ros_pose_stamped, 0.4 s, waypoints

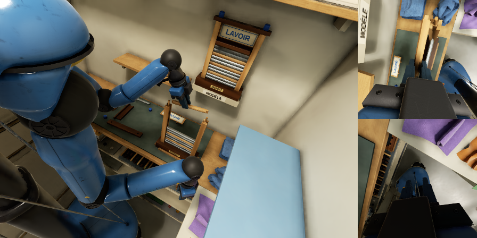R 320 -385 981, 0 0 -100, -58 -82 0, 26. L 531 -169 1226, 34 -25 -91, -92 -31 -25, 16. Base. Camera 39 -481 1696, 59 40 -70, 67 -73 15
right_pose: {position: {x: 0.3204, y: -0.3855, z: 0.9811}, orientation: {x: -0.953, y: 0.302, z: 0.002, w: 0.001}}
right_gripper: {position: 0.0263}
left_pose: {position: {x: 0.5308, y: -0.1691, z: 1.2257}, orientation: {x: -0.781, y: 0.587, z: -0.214, w: 0.002}}
left_gripper: {position: 0.0162}
base: {forward: 0.0000, left: 0.0000, turn_left: 0.000}

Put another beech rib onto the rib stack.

right_pose: {position: {x: 0.3203, y: -0.3852, z: 0.9813}, orientation: {x: -0.953, y: 0.302, z: 0.002, w: 0.001}}
left_pose: {position: {x: 0.5142, y: -0.1712, z: 1.2234}, orientation: {x: -0.781, y: 0.586, z: -0.218, w: -0.001}}
left_gripper: {position: 0.0003}
base: {forward: 0.0001, left: 0.0001, turn_left: 0.000}
